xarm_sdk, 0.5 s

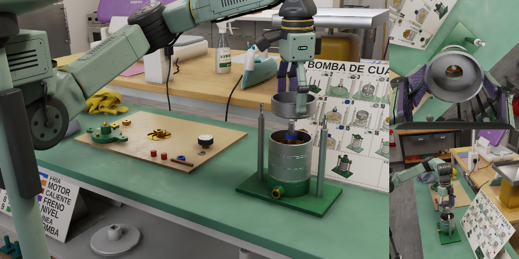R 605 -389 227, 1 0 -100, -78 -63 -1, 94. Base. Camera -210 -719 495, 75 55 -36, 58 -81 -4
arm.set_servo_cartesian([605.0, -389.1, 226.7, -179.6, -0.1, -51.1])
arm.set_gripper_position(663)
base.move(0.0, 0.0, 0.0)

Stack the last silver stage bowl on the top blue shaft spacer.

arm.set_servo_cartesian([604.4, -389.8, 186.7, -180.1, -0.1, -51.3])
arm.set_gripper_position(598)
